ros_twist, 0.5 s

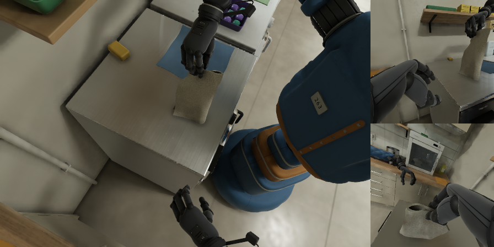R 482 -230 1095, -1 31 -95, 85 50 16, 0, tips 17 34 125, 24 52 125, 6 50 125, -13 48 121. L 591 79 943, -25 -63 -73, -66 66 -35, 42, tips 17 -18 124, 26 -76 124, 6 -76 124, -15 -76 121. Camera 694 107 1618, -21 -34 -92, -94 32 9

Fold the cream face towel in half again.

right_twist: {linear: {x: -0.027, y: -0.016, z: 0.044}, angular: {x: -0.40, y: -0.20, z: 0.34}}
right_gripper: {position: 0.000}
right_thumb: {thumb_x: 0.000, thumb_y: 0.000, thumb_z: 0.000}
right_index: {index_x: 0.000, index_y: 0.000, index_z: 0.000}
right_middle: {middle_x: 0.000, middle_y: 0.000, middle_z: 0.000}
right_ring: {ring_x: 0.000, ring_y: 0.000, ring_z: 0.000}
left_twist: {linear: {x: 0.001, y: 0.001, z: 0.001}, angular: {x: 0.00, y: 0.00, z: 0.00}}
left_gripper: {position: 0.042}
left_thumb: {thumb_x: 0.000, thumb_y: 0.000, thumb_z: 0.000}
left_index: {index_x: 0.000, index_y: 0.000, index_z: 0.000}
left_middle: {middle_x: 0.000, middle_y: 0.000, middle_z: 0.000}
left_ring: {ring_x: 0.000, ring_y: 0.000, ring_z: 0.000}
